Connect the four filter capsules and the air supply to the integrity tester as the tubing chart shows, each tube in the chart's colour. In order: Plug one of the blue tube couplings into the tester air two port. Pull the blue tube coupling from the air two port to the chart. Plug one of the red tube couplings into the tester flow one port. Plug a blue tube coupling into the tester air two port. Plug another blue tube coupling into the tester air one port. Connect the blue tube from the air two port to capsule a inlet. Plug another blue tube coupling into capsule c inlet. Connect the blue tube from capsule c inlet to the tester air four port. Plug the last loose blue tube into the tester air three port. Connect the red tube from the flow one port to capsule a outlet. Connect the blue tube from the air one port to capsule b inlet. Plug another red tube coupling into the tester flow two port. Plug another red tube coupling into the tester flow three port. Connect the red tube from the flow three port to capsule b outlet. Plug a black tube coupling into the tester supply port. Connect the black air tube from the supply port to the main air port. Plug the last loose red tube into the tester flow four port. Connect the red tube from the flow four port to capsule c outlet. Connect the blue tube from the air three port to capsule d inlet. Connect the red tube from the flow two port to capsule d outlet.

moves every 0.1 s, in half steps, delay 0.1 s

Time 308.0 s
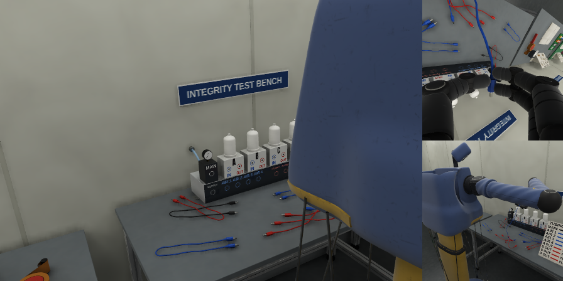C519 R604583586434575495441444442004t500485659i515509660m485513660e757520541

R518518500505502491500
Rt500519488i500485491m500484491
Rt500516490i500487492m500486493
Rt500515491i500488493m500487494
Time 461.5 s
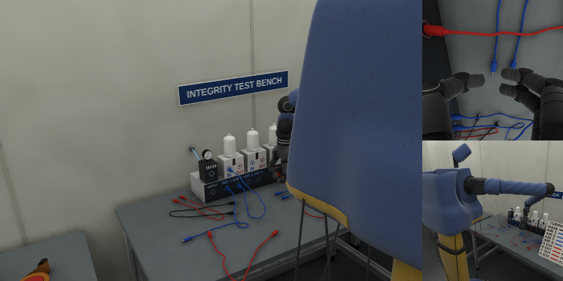C519 R565676621488599493548500412024t500476658i515522660m485522660e664530614

R500550496500508500500e486532499
R499564494502508500500e480536500
R498562498502508500500e478534500
R496546504e486530497
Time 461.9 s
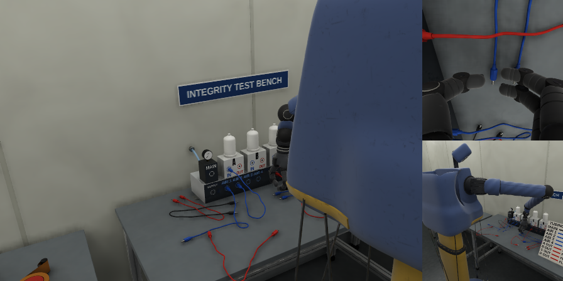C519 R565687621488599494544500410024t500476658i515522660m485522660e661535614

R493526511e484520500
R493514511
R495508509
R496502504
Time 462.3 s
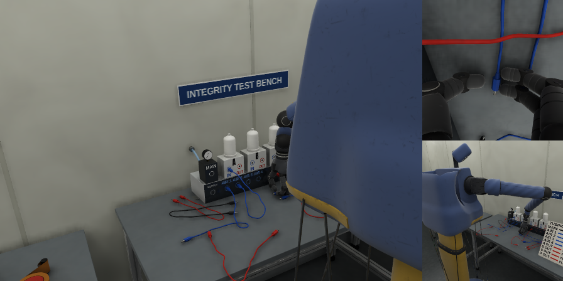C519 R564693623488599494543499410024t500476658i515522660m485522660e658539614

hold
hold
Rt500505500i500497501m500496500
Ri500496501m500495500
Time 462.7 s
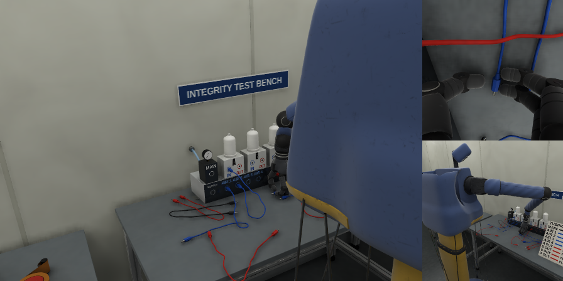C519 R563693624488599494543500410024t500476658i515522659m485522660e657540614

Rt500505500m500495500
Rt500503500i500496501m500495500
Rt500503500i500496501m500495500
Rt500503500i500496501m500495500
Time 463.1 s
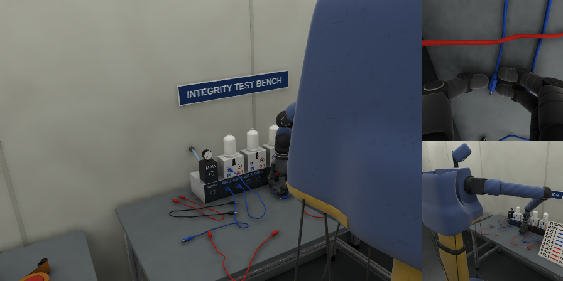C519 R563693624488599494543500410013t500482659i515517659m485516660e657540614

Rt500503500i500496501m500495500
Rt500499500i500501501m500499500
Rt500507496i500495498m500494497
Rt500514491i500489495m500488493
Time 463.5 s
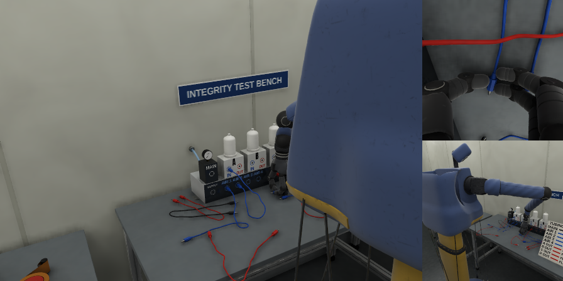C519 R563693624488599494543500410009t500483659i515514659m485513661e657540614

Rt500519488i500485492m500484491
hold
Rt500518488i500486493m500484491
Rt500515491i500489495m500486493
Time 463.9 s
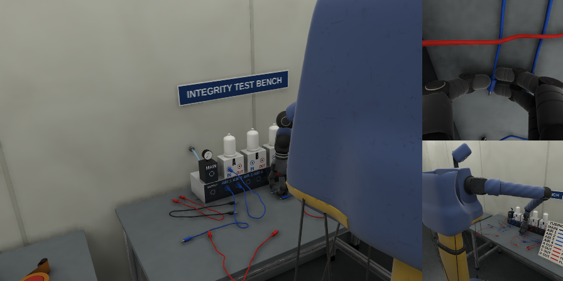C519 R563694624488599494543500410005t500485658i515512658m485513660e657540614

Rt500513492i500491496m500488494
hold
Ri500490495
hold
Rt500515491i500489495m500486493
Rt500517490i500487494m500485492
Rt500519488i500486493m500483491
hold
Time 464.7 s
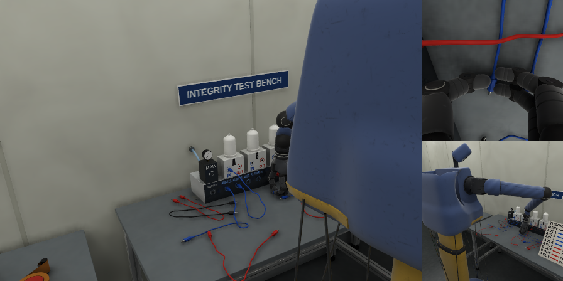C519 R563693624488599494543500410005t500485658i515512659m485513660e657540614

Ri500485492
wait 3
R500470498500504500500
R502440500500512500500
R511418505500538500500
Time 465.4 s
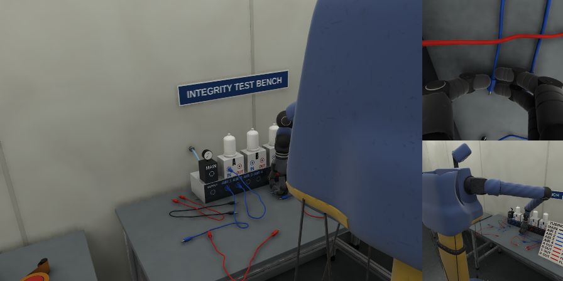C519 R563692624488599494542500409005t500485658i515512659m485513660e658539614

R521414508500566498500
R525416510500582496500e547472491
R521424510500586496500e537476492
R519428512497586494500e529482493
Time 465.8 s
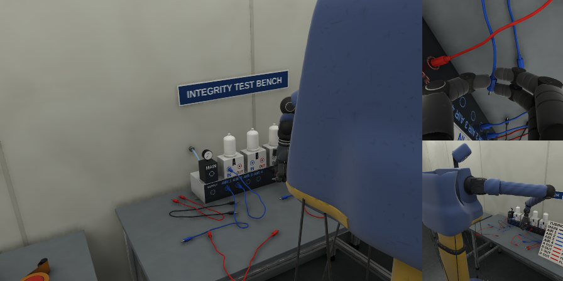C519 R567675626487599500502500400005t500485659i515512659m485513660e669533613

R521430512497586494500e524480496
R521428512498584496500e518478496
R519434514498580496500e516484497
R507454527498564496500e494490503
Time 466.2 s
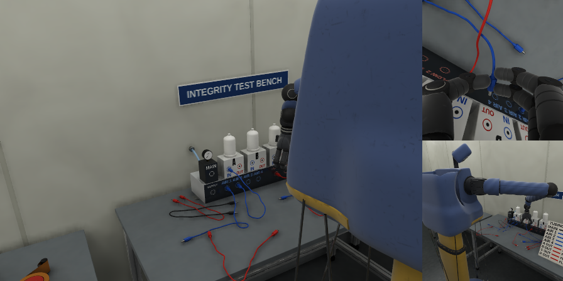C519 R572661629491599506443500418005t500485659i515511659m485513660e675528611

R494482539498546496500e475502508
R482502544498524498500e463504512
R479514538500510498500t500518488i500487493e469510509
R488510521t500515491i500489495m500486493e478508506
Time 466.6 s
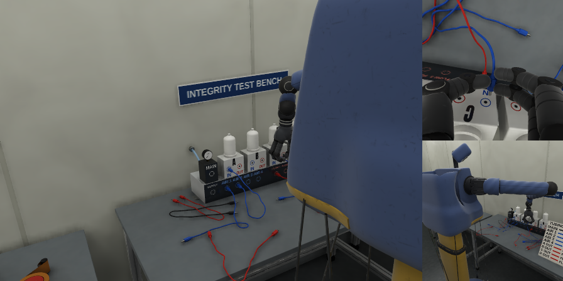C519 R572656637494600507418499442005t500485659i515511659m485513660e673527612

hold
Rt500514492i500490495m500487493
hold
hold
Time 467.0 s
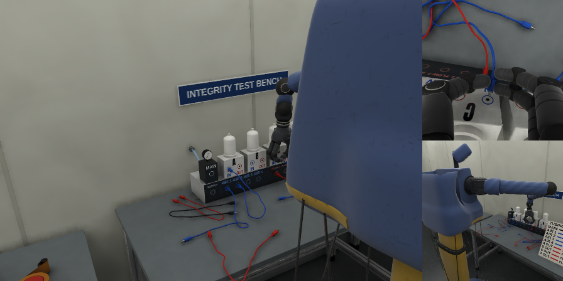C519 R570657640495600507418500443005t500485659i515512660m485512661e670527613

hold
R496498498
hold
hold
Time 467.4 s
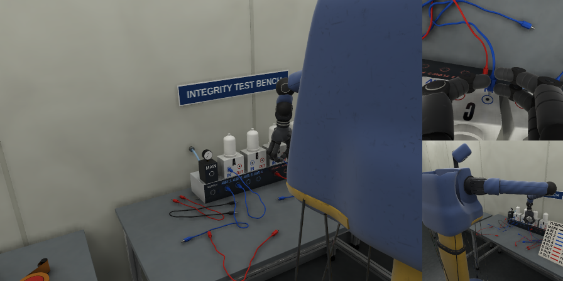C519 R570657640495600507418500443005t500485659i515512660m485512661e670527613

hold
R497494506498502498500
R493494515496504496500
R492498517t500515491i500489494m500486493
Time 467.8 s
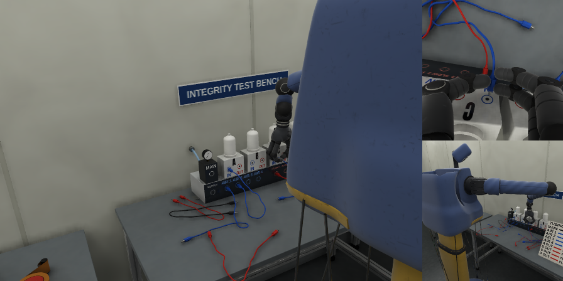C519 R570657641496600506418500443005t500485659i515512660m485512661e669527613

R493502509m500487493
R494502505
R496500502
R498500500
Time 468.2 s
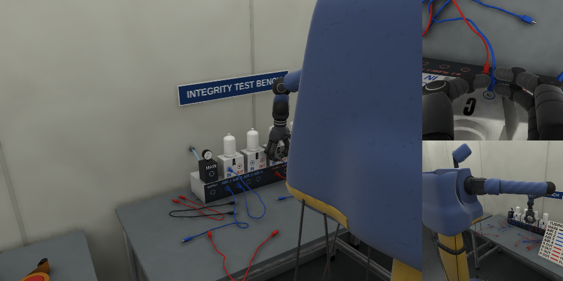C519 R568658644497600505417500445005t500485659i515512660m485513661e666528614

R498500500
R498500502
R496498502
R494496503t500516490i500488494m500485492
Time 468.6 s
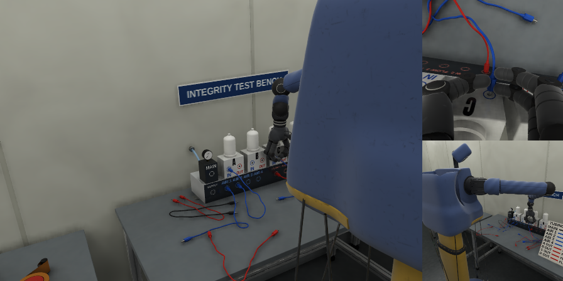C519 R568659644497600505417500445005t500485659i515512660m485513661e665528614

R496494502i500489494m500486492
R496494502t500518489i500487493m500484491
Rt500519487i500486492m500483490
Rt500520486i500485491m500482489
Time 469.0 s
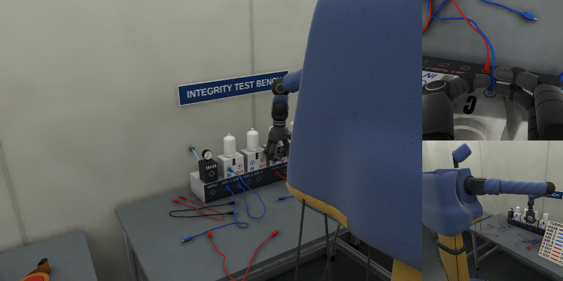C519 R568659645497600505417500445004t500485659i515511659m485512661e665528614

hold
hold
R496496500
R494496505
